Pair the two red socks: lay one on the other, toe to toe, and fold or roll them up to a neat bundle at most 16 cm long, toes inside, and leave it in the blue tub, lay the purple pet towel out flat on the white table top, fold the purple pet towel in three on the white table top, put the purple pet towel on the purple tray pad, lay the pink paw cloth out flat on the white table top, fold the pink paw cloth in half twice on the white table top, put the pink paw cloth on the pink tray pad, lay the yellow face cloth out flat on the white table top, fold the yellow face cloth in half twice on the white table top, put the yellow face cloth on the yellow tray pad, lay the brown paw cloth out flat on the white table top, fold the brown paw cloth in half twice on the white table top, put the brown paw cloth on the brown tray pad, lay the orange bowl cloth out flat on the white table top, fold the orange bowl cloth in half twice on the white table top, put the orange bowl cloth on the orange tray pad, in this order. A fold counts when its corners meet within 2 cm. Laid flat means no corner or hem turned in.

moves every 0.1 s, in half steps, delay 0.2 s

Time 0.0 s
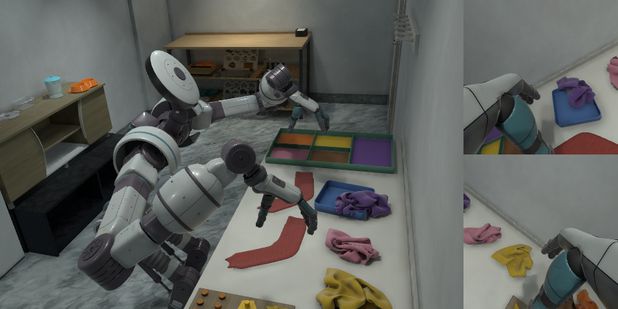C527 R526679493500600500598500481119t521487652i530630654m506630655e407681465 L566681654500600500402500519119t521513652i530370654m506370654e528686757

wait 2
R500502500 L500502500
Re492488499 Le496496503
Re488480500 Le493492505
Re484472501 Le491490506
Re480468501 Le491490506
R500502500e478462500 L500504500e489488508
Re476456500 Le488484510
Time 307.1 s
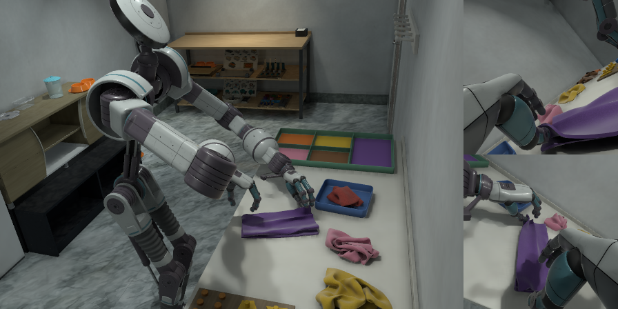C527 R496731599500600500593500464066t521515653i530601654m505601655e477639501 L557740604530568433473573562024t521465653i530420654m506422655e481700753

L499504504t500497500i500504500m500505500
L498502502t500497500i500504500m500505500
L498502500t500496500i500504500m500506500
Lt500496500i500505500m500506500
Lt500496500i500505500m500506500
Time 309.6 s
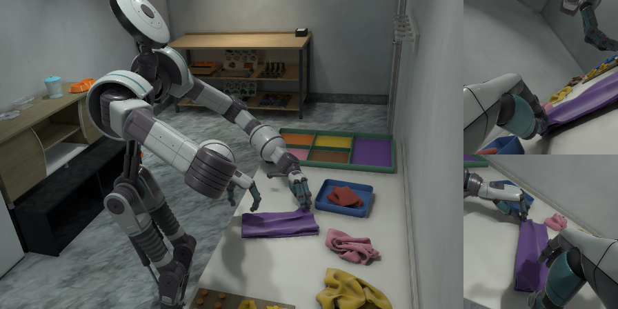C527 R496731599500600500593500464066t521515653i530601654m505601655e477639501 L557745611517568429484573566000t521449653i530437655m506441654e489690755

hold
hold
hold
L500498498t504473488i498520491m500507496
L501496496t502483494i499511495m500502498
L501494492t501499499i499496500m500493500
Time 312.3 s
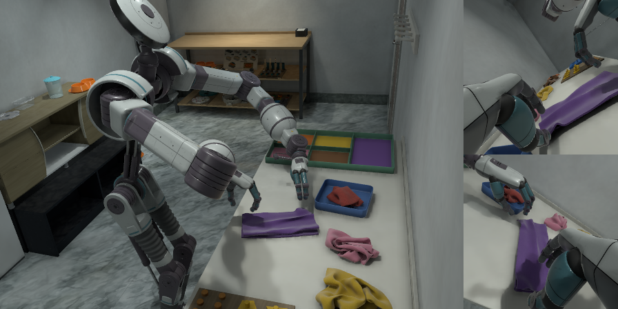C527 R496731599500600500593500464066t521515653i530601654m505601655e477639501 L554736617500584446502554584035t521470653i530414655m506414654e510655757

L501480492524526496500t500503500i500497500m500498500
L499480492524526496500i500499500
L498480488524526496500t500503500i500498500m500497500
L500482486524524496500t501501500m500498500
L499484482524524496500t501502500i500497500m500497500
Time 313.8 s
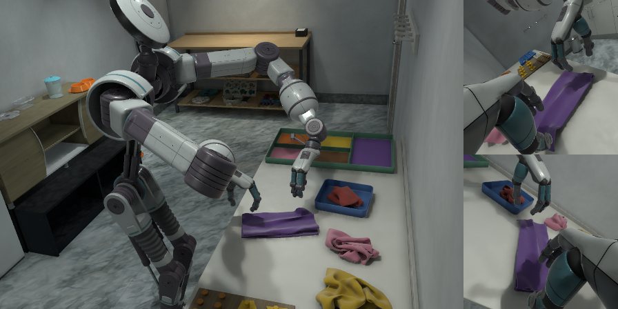C527 R496731599500600500593500464066t521515653i530601654m505601655e477639501 L553728613493599485543517589048t521476653i530408655m506408654e530622729

L508506454506478499500t500492499i500505499m500502499
L510508450508474497500t500498500i500502500m500502500
L510512450510472496500t500495500i500504500m500502500
L510516452510472496500t500502501i500500501m500500501
L508518454510472496500t500499500i500502500m500503500
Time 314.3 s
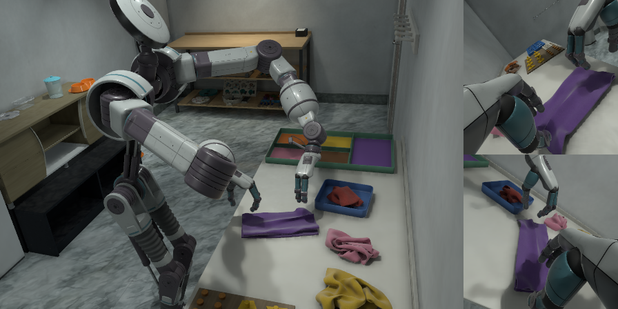C527 R496731599500600500593500464066t521515653i530601654m505601655e477639501 L555730602496599490526511596040t522471653i530412654m506410654e534615717

L509524456508474497500t500497500i500503500m500502500
L509530458508478497500t500499500i500502500m500501500
L508540466506480497500i500501500
L507544470506480497500m500502500
L503548483504486499500
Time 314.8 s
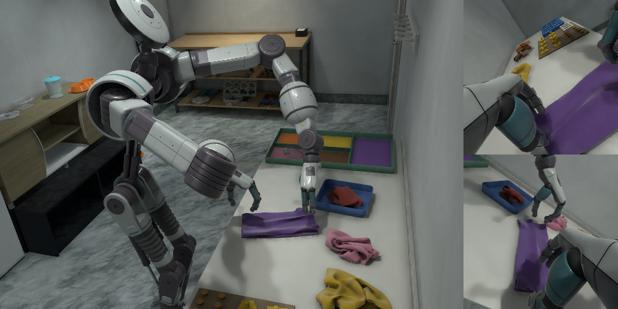C527 R496731599500600500593500464066t521515653i530601654m505601655e477639501 L558736591499600497504503600035t522469653i530415655m506412654e536608697

L501544492502492500500
L500538500
L500526502
L500514502
hold
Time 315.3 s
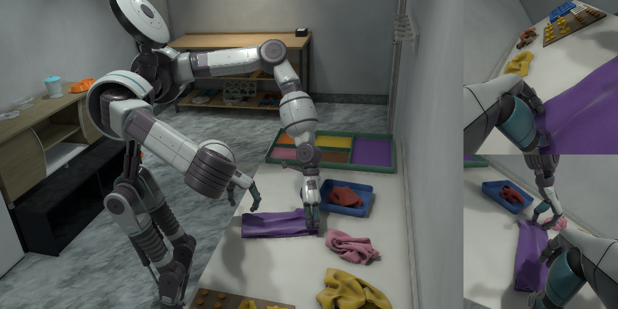C527 R496731599500600500593500464066t521515653i530601654m505601655e477639501 L559747588499600500495500600035t522470653i530415655m506414654e536612689

hold
hold
hold
L498506498t500497500i500503500m500503500
L499506496t501490498i500507498m500503499
L499506496t502479494i500515496m500507498
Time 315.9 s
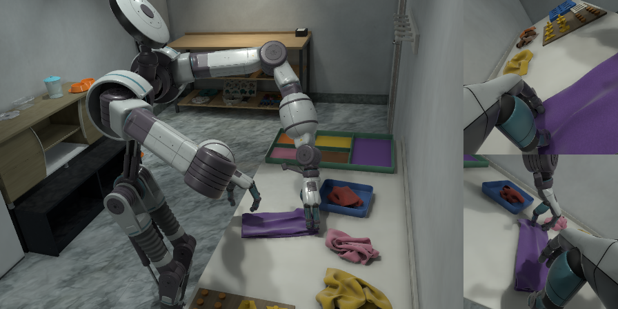C527 R496731599500600500593500464066t521515653i530601654m505601655e477639501 L559747588500600500495500600034t522469653i530415655m506415654e536612689

L499506496t503470490i500520494m500510497
L499504496
L499502496t501485495i500510497m500507498
L499502494t501487496i499511497m500505499
Lt501487495i499512496m500505499
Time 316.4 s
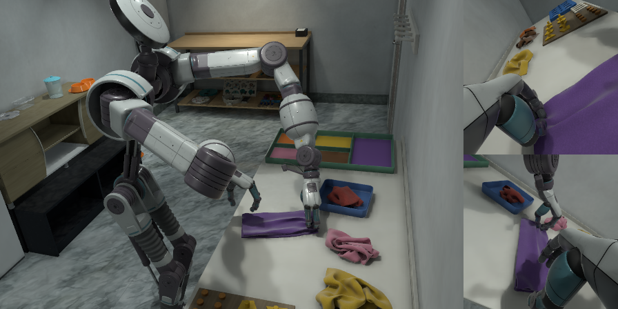C527 R496731599500600500593500464066t521515653i530601654m505601655e477639501 L559748587500600499495501600001t524448648i530429652m506425652e536613688

L499502494t501486495i499514496m500505500
Lt502485494i500515495m500505499
L501502494t502484494i500515495
Lt502483493i500516494m501505499
Lt502483493
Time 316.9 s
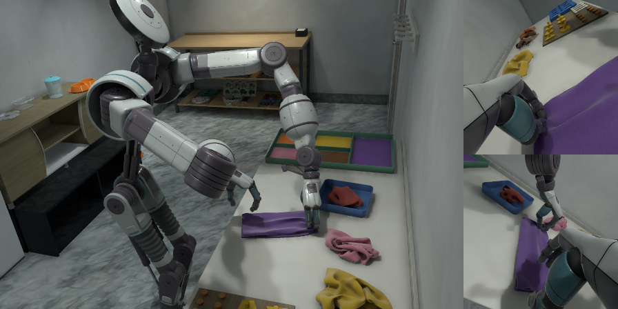C527 R496731599500600500593500464066t521515653i530601654m505601655e477639501 L559748585500600500495500600000t523447649i530430653m506430651e536613687

Lt502482493i499517493m500505499
hold
Lt501481492i499517493m500505498
Lt502481492i499518493m501506498
hold
L502504500i499515494
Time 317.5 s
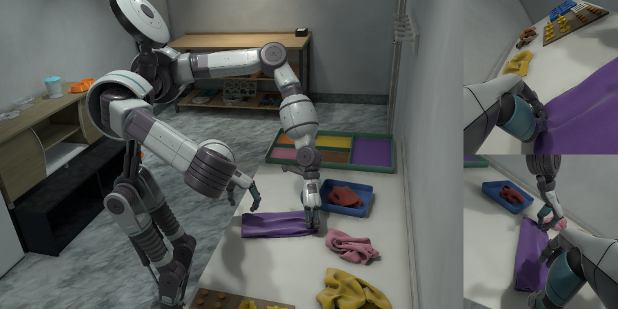C527 R496731599500600500593500464066t521515653i530601654m505601655e477639501 L559748585500600499495501600000t523443649i530434652m506432652e536613686

Lt502482492
Lt502483493
L501502496t500495498i499504498m500498500
L502500489t499520504i500485502m500484502
L502500486t499533504i500474502m500473502
L501500484t499535504i500474502m500474502
L499500484t499531501i500475500m500479501
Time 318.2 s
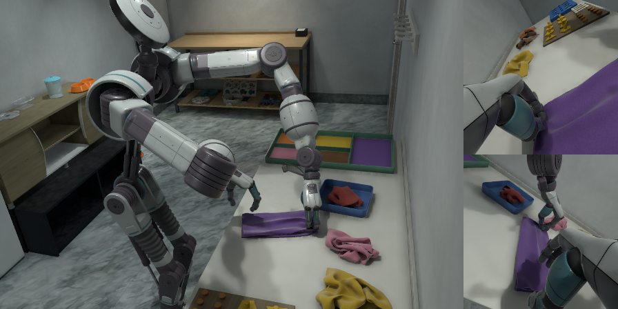C527 R496731599500600500593500464066t521515653i530601654m505601655e477639501 L559748584500600499495501600003t523450651i530428653m506425653e536613685

L500500486t499523499i500482499m499486500
L500492490t500516499i500494500m500497500
L501482492t500509499i500503500m500503500
R500500500 L501468494t500503499m500506500
L499462496t500492501i500504500
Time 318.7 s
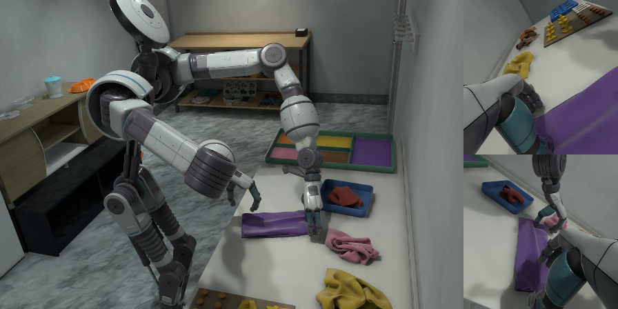C527 R496731599500600500593500464066t521515653i530601654m505601655e477639501 L559746580500600500495500600072t521490652i530398654m506399654e536611682

L500472498t500489501
L500492500502500500500t500490501
hold
hold
hold
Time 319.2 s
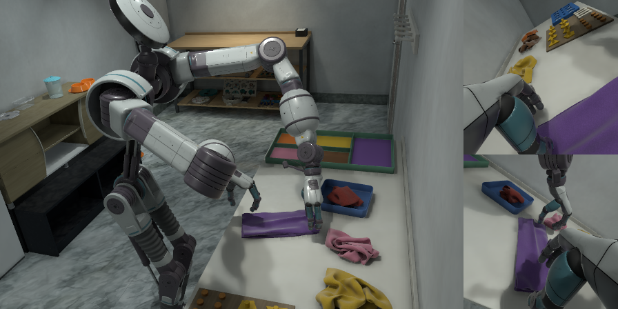C527 R496731599500600500593500464066t521515653i530601654m505601655e477639501 L559741579500600500495500600059t521483653i530404654m506404654e535607681

hold
L499494504500506500500
L497488507500514500500
L498484511500520500500e505518538
Re502494502 L496480513498524500500
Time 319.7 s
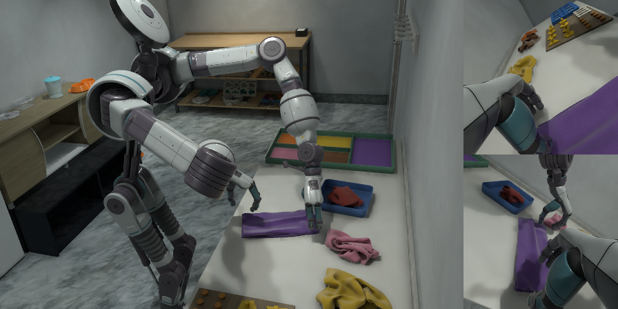C527 R496731599500600500593500464066t521515653i530601654m505601655e477639501 L559740580500600500498500600057t522481653i530404654m506404654e536607683

L495478515500528500500
L495476515500532500500
L492482512500534502500
L492484512500532502500
L494482511500532502500
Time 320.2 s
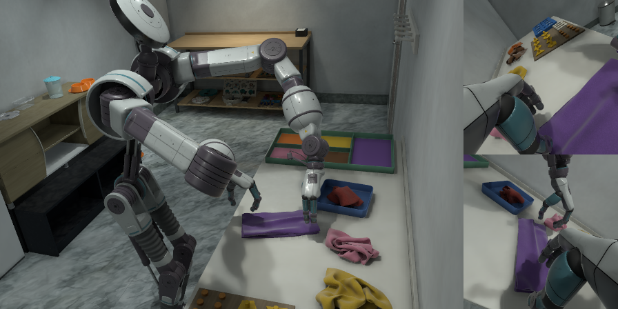C527 R496731599500600500593500464066t521515653i530601654m505601655e477639501 L558734583501600500523500597057t522481653i530404654m506404654e536612693

L494484511500532500500
L492488510500532502500
L491488508500532502500
L493488509502532500500
L493488507502532500500
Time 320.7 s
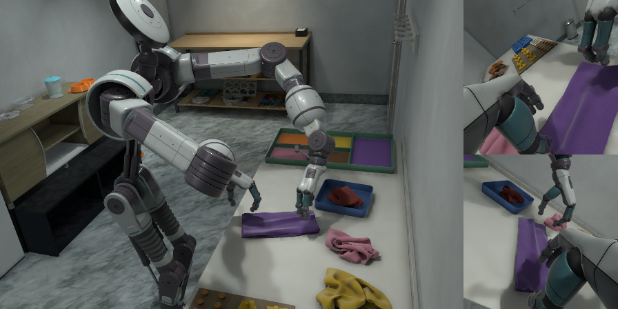C527 R496731599500600500593500464066t521515653i530601654m505601655e477639501 L556730586500600499550500586057t522481653i530404654m506404654e536617695

L493492507502530502500
L491496508500528502500
L495496505500522500500
L497498505500516500500
L498498502
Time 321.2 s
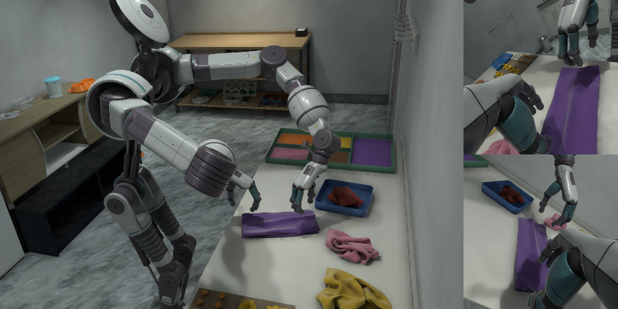C527 R496731599500600500593500464066t521515653i530601654m505601655e477639501 L554728588500600499572500570057t522481653i530404654m506404654e536619692

L498500500502504500500
hold
hold
R502500498500496500500t501501500i500499500m500499500 L500502502500504502500i500501500m500501500
R503500493500492500500t501504500i500498500m500498500 L499502504500512500500t500498500i500502500
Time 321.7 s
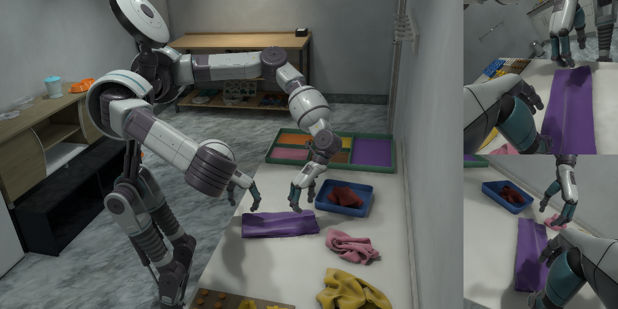C527 R496731599500600500593500464066t521515653i530601654m505601655e477638501 L553728589501600500576499565057t522481653i530404654m506404654e536619691

R504502489500488500500t500503500i500499500m500499500 L497506507500520500500t501488499i500508499m500504499
R504502487502484500500t500508499i500496500m500498499 L495508509500524500500t500498500i500502500m500503500
R505504485502482500500t500501500i500499500m500498500 L494512511500528500500t500497500i500502500m500503500
R509504484500480500500t500503500i500496500m500495500e464490468 L494512513502530500500t500497500i500503500m500502500
R509506484500480500500t500503500i500495500m500495500e453506463 L494514511502532500500t499500500i500500501m500501500e499524482
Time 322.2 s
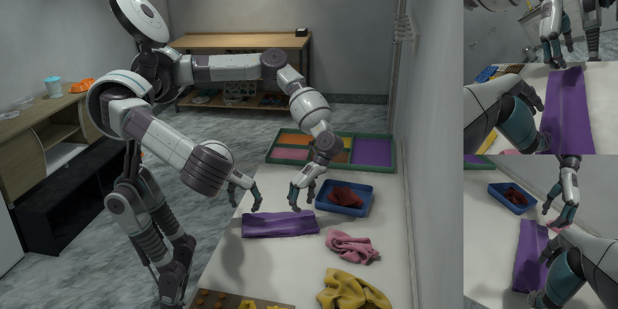C527 R497732597500600500596500473058t521520653i530598654m506599654e473635496 L553729590500600499585500553047t522475653i530408654m506407654e536622689

R511508484500480500500t500504500i500494500m500495500e445514461 L496516511502532500500t499498500i500503500m500504500e500534486
R513510483502480500500t500504500m500495500 L497518509500530500500t499497500i500503500m500504500
R515512483502478500500t500504500i500496500m500495500 L495518509500530500500i500505500m500504500
R515516483502478500500i500496500m500495500e459498473 L495520509502530500500t500496500i500504500m500504500
R516518485502480500500t500503500i500496500m500495500e455512473 L495520507502528500500t500497500i500504500m500504500
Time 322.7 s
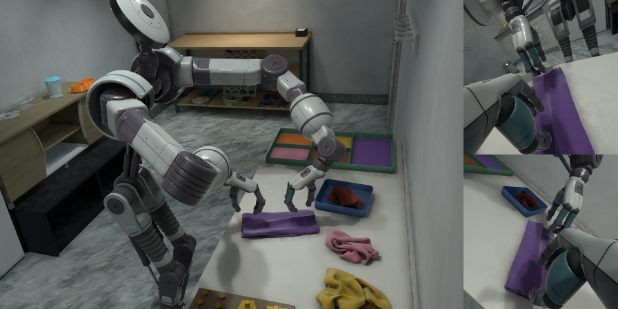C527 R500733593500600500600500492047t522524653i530592654m506591655e462635488 L551733593500600499596500527040t521472653i530412654m506412654e536628684

R514516487502486500500t500503500i500496500m500495500 L497518505502522500500t500497500m500504500
R510510490500490500500t500504500i500496500m500496500 L500510502502514500500t501496499i500504499m500501499
R505506495500494500500t500504500i500496500 L499508504502508500500t501487497i500509498m500504499
R502504500t500504500i500497500 Lt500499500i500500501m500500501
Rt500504500m500498500 L500500502500500500500t500497500i500501500m500501500
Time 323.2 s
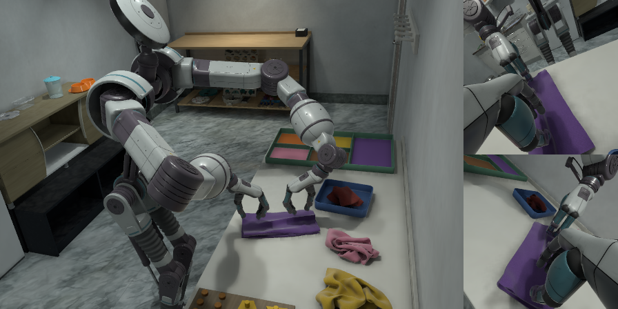C527 R503737589500600500600500506036t522529653i530586654m506584654e455636484 L551737595500600500600500507030t522467652i530418654m506416654e536631680

Rt501511498i500493499m500495499 Lt499506502i500495501m500499501
Rt500501500i500499500m501500500 L500500500m500499500
R499502504i500501500m500501500 L502496502500494502500
R497502509t499495501m500503501 L503492506499488504500t500502500i500498500m500499500
R496502513 L504490511497480509500i500499500
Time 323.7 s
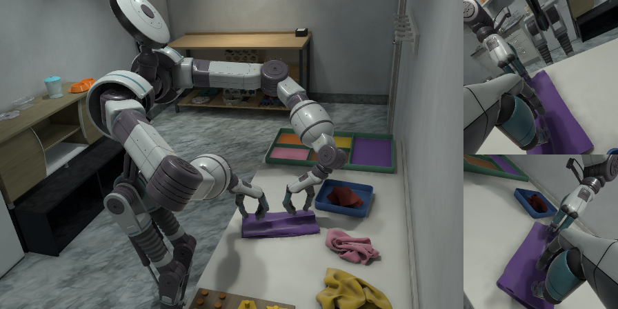C527 R503737590500600500600500507025t522536652i530581654m506581654e455636484 L550737595500600500600500507029t521466653i530417654m506417654e536631680

R496502515i500501500m500501500 L505486515496474511500t500502500i500499500m500499500
R497502517 L507486517496472511500
R497502517500502500500t500499500i500501500m500501500 L507486519494470511500t500502500i500499500m500498500
R497504517m500501500 L505486517494468513500m500499500
R497506517 L507488519494468513500i500498500m500499500
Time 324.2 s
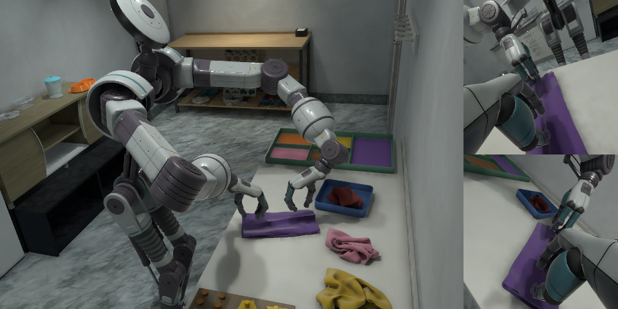C527 R502738593500600500600500506031t522532653i530584654m506584654e459638486 L551734598493600497596508527033t521469653i530416654m506415654e536632691

R498506513 L507492519496468513500m500499500
R498504511 L505496519494468513500t501501500
R498504511 L505498519492468512500
R498506511500502500500 L506500521490470510500m500499500
R499508508 L504502522488470510500t500501500
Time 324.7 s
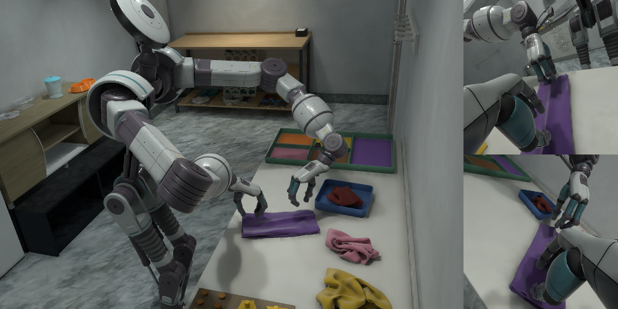C527 R502739597500600500600500506032t522532653i530584654m506584655e462641489 L553731603483598489582520553036t521470653i530414654m506414654e535635706

R499508506 L504502524486470511500i500499500
R499506506 L504500524486468511500
R499506506 L504502524486468511500t500501500m500499500
R499506506 L504502522486470511500e477522565
R499508506 L502504522486470511500t500501500i500499500
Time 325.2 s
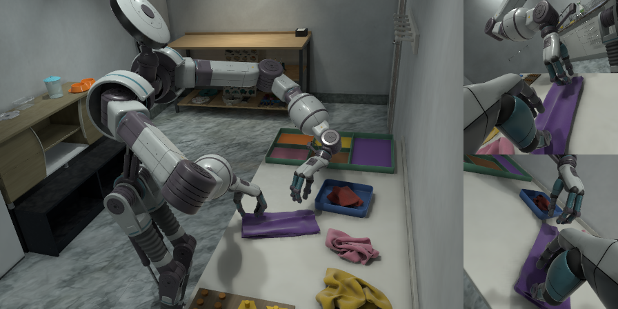C527 R501741599500600500600500505032t522532653i530584654m506584655e463643490 L554731608480594473562533571038t522471653i530413654m506413654e530641724

R501508506 L503502520485470509500
R501508504 L501504520485470509500
R500508502e503500504 L501504520485470509500
R498508500 L501506518485470507500
R500508500 L501506516483470505500
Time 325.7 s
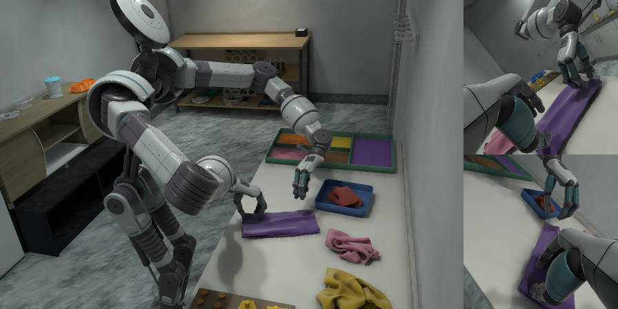C527 R501743600500600500600500505032t522532653i530584654m506584655e465645492 L555732612481588457537547580039t521472653i530412654m506412654e523648740

R498512498 L499510516482470503500
R500510500 L501510516482470501500
R502508500 L500510514480470501500
R500510500 L500514514480470501500
R500510500 L500516514482470501500
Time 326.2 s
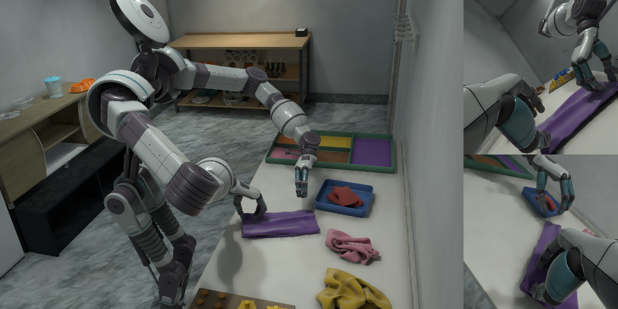C527 R501745600500600500600500505032t522532653i530584654m506584655e464646492 L555733616492580441514560579040t521472653i530412654m506412654e511659754

R500510500 L500514512482470501500
R500510500 L499516508484474501500
R500508500 L499514506488478500500
R500506498t500499500e504500501 L501508504490484500500
R500506498 L500506502494490499500
